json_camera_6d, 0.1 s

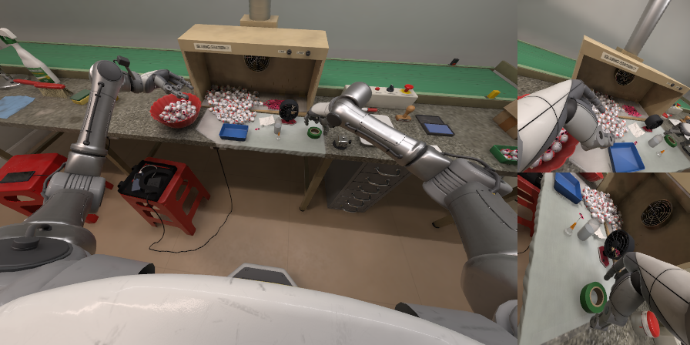R 251 -197 762, 19 43 88, -67 -60 43, 52, tips 11 4 134, 16 98 136, 7 47 80, -11 44 71. L -271 -309 654, 86 33 40, -5 81 -58, 28, tips 14 -20 134, 16 -82 136, 7 -47 80, -11 -44 72. Camera 1293, 0 -58 -81
{"right": {"position": [0.251, -0.197, 0.762], "rotation": [-0.714, 0.678, -0.175, -0.674, -0.599, 0.432], "gripper": 0.052, "thumb": [0.011, 0.004, 0.134], "index": [0.016, 0.098, 0.136], "middle": [0.007, 0.047, 0.080], "ring": [-0.011, 0.044, 0.071]}, "left": {"position": [-0.271, -0.309, 0.654], "rotation": [0.514, -0.477, -0.713, -0.048, 0.814, -0.579], "gripper": 0.028, "thumb": [0.014, -0.020, 0.134], "index": [0.016, -0.082, 0.136], "middle": [0.007, -0.047, 0.080], "ring": [-0.011, -0.044, 0.072]}}

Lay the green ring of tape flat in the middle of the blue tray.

{"right": {"position": [0.251, -0.184, 0.780], "rotation": [-0.714, 0.679, -0.169, -0.674, -0.602, 0.428], "gripper": 0.054, "thumb": [0.011, 0.002, 0.134], "index": [0.016, 0.097, 0.136], "middle": [0.008, 0.047, 0.080], "ring": [-0.011, 0.043, 0.071]}, "left": {"position": [-0.271, -0.309, 0.654], "rotation": [0.514, -0.477, -0.713, -0.048, 0.814, -0.579], "gripper": 0.028, "thumb": [0.014, -0.020, 0.134], "index": [0.016, -0.082, 0.136], "middle": [0.007, -0.047, 0.080], "ring": [-0.011, -0.043, 0.071]}}
